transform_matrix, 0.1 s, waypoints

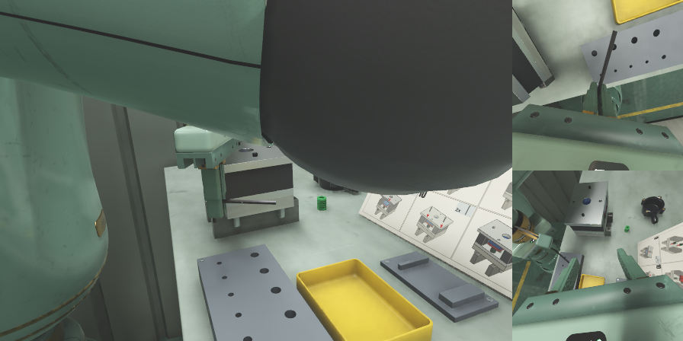R 511 -118 248, -23 67 -70, 95 32 0, 70. L 321 -67 119, -1 0 -100, -50 -87 0, 4. Base. Camera 265 -479 287, 26 92 -27, 95 -29 -7
right matrix: -0.227 0.947 -0.226 0.511 0.667 0.320 0.673 -0.118 0.710 0.002 -0.705 0.248; gripper: 0.070
left matrix: 0.868 -0.496 -0.005 0.321 -0.496 -0.868 0.003 -0.067 -0.006 0.000 -1.000 0.119; gripper: 0.004
base: 0.000 0.000 0.000

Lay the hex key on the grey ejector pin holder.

right matrix: -0.226 0.947 -0.227 0.511 0.667 0.320 0.673 -0.117 0.710 0.001 -0.705 0.247
left matrix: 0.871 -0.491 0.002 0.320 -0.491 -0.871 0.003 -0.074 0.000 -0.004 -1.000 0.098; gripper: 0.000
